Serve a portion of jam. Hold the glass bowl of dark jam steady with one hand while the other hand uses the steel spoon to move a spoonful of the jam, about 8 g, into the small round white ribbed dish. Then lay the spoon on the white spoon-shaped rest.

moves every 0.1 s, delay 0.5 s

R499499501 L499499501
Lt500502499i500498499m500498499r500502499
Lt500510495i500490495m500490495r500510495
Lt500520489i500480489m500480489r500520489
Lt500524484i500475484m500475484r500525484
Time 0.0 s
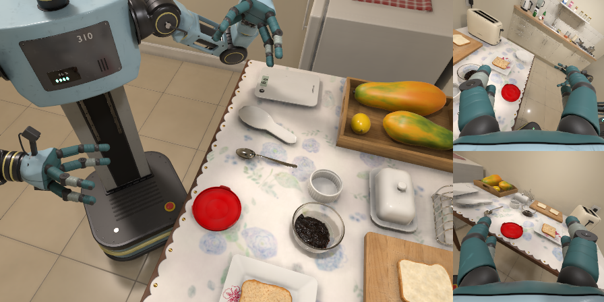C552 R437636343599517503508467406112t519434631i519566631m481566631r481434631e331672376 L515599400478529407410457508112t519566631i519434631m481434631r481566631e508653477

Lt500519486i500480485m500480485r500520485
Li500488490m500488490r500512490
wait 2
L498500500t500499501i500501501m500501501r500499501
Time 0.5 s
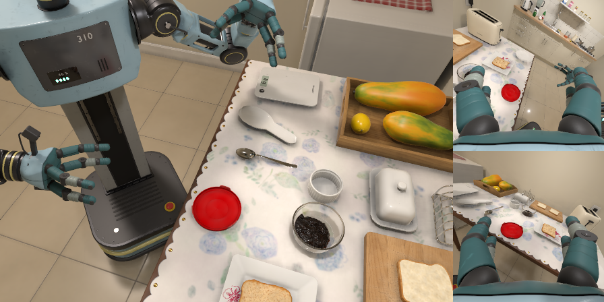C552 R437636343599517503508467406112t519434631i519566631m481566631r481434631e331672376 L515599400478529407410457508112t519575627i519426627m481426627r481574627e508653477

L500503498502498503500t500488508i500506504m500506504r500494504
L503507494504495508500
R498500500 L508514488508491515500t500495504i500506504m500506504r500494504
L512520482511487522500t500497501i500506503m500506503r500494503
L516526477515483528500i500503502m500503502r500497502
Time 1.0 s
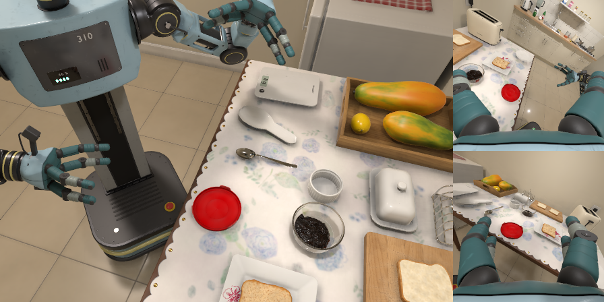C552 R437636343599517503508467406112t519434631i519566631m481566631r481434631e331672376 L515599400478529407410457508112t519594613i519407614m481407614r481593614e508653477

L519530473517481533500t500489506i500515509m500515509r500485509
L521533471518479535500t500496503i500508505m500508505r500492505
L521534470518477535500t500501500i500500499m500500499r500500499
L521534471517475534500t500505497i500495496m500495496r500505496
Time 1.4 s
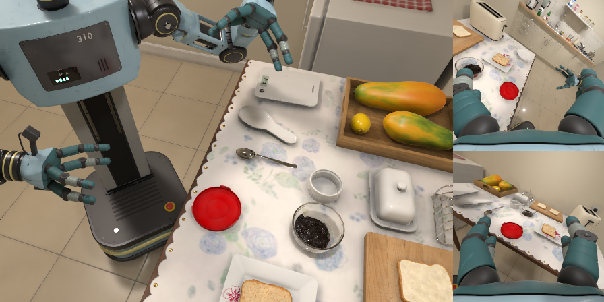C552 R437636343599517503508467406112t519434631i519566631m481566631r481434631e331672376 L517602397480532407415447500112t519585620i519413618m481413618r481587618e508652478

L521534471516473534500
L521534470515471533500
L521534470515470532500
L521534470515469531500
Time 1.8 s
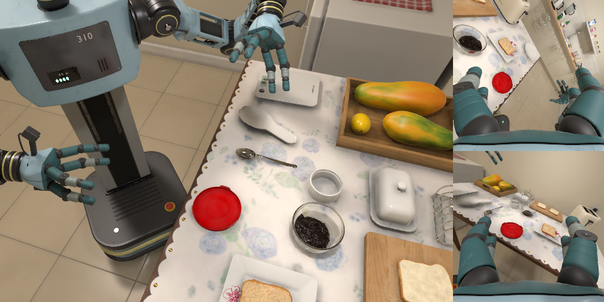C552 R437636343599517503508467406112t519434631i519566631m481566631r481434631e331672376 L523613388485543411442423472112t519578624i519424625m481424625r481576625e510648481

L521534470514468531500
L521534470513467530500
L522534470512466529500
L523534471512464527500e514403477
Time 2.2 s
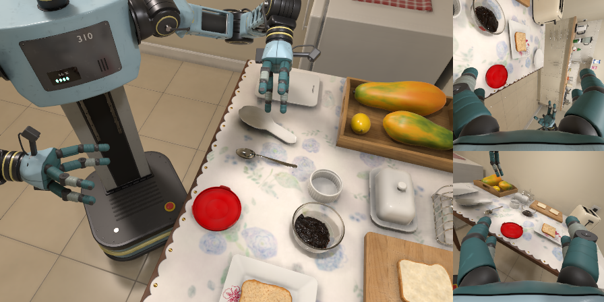C552 R437636343599517503508467406112t519434631i519566631m481566631r481434631e331672376 L530624378491555417486417446112t519582621i519419621m481419621r481581621e514640482

L524533472511463526500
L523533471511462525500
L521533468510462524500
L521533467509461523500
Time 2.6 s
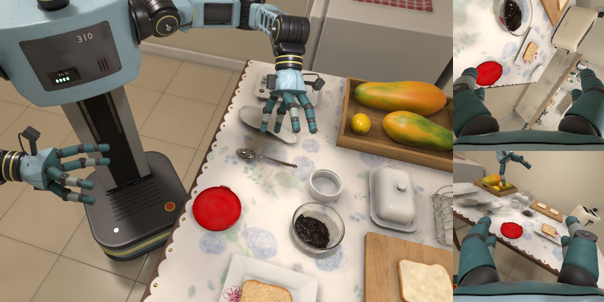C552 R437636343599517503508467406112t519434631i519566631m481566631r481434631e331672376 L537636368497567425535431437112t519582621i519419621m481419621r481581621e520626480

L520533467507460521500
R499499501 L520533468506459520500
L520533468506459518500
L519531470506461517500
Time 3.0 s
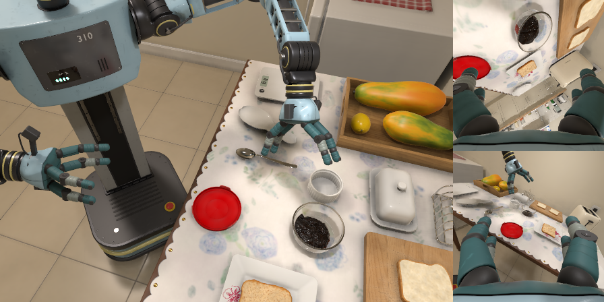C552 R437636343599517503508467406112t519434631i519566631m481566631r481434631e331672376 L545646360503575434572453449112t519582621i519419621m481419621r481581621e524596470

L517529472505464515500
L512522478504471512500
L508516484502479508500
L504508491501488504500
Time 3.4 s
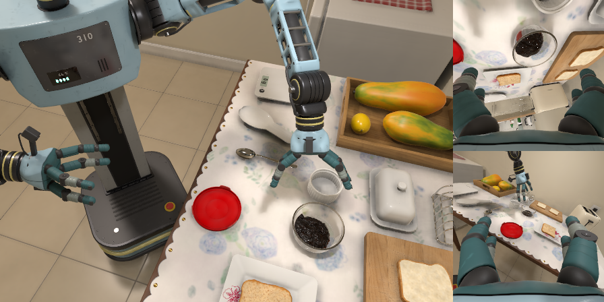C552 R437636343599517503508467406112t519434631i519566631m481566631r481434631e331672376 L553659348510584447598481489112t519582621i519419621m481419621r481581621e523585448

hold
hold
hold
hold
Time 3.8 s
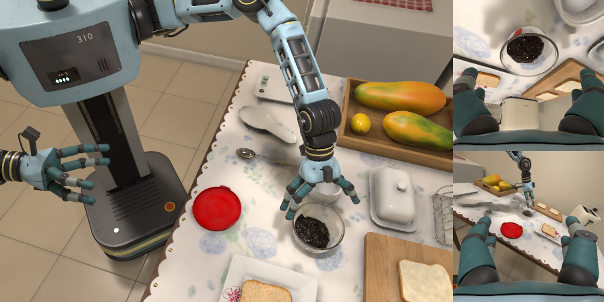C552 R437636343598517503508467406112t519434631i519566631m481566631r481434631e331672376 L558668341513589456597497523112t519582621i519419621m481419621r481581621e520588428

hold
hold
L498498501
hold
hold
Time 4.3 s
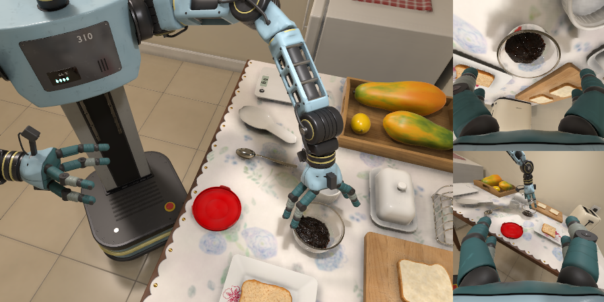C552 R437636343599517503508467406112t519434631i519566631m481566631r481434631e331672376 L559670338515590459594500533112t519582621i519419621m481419621r481581621e519590424

hold
L499499501
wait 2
R499502501 L499501501
R499509501e501509500 L499508501e501512500
R499518501e501518500 L499517501e501521500
R499526500e500526500 L499525501e501529499
R499529500e500528500 L500528500e500530498
R499527500e501528499 L499527501e500529499
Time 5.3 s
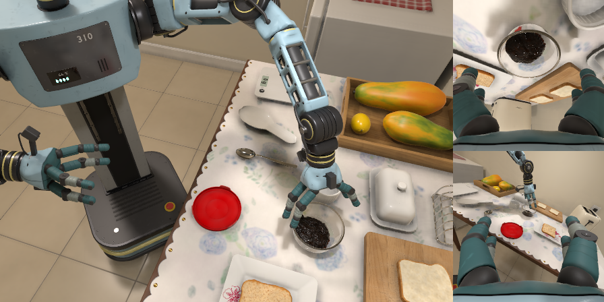C552 R437636343599517503508467406112t519434631i519566631m481566631r481434631e331672376 L559670339515590459594500533112t519582621i519419621m481419621r481581621e519590424

R499520501e502523497 L499520501e500524499
hold
hold
hold
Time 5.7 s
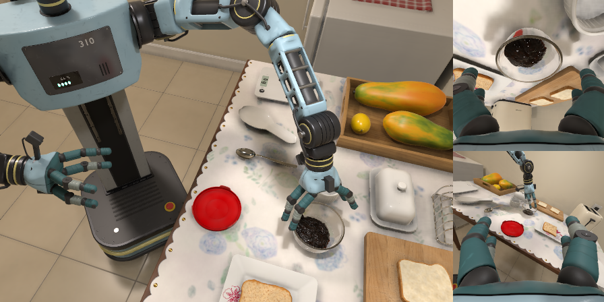C552 R437640343599517503508467406112t519434631i519566631m481566631r481434631e331676376 L559674339515590459594500533112t519582621i519419621m481419621r481581621e519595424

hold
L499501499
L500503498
L501506497
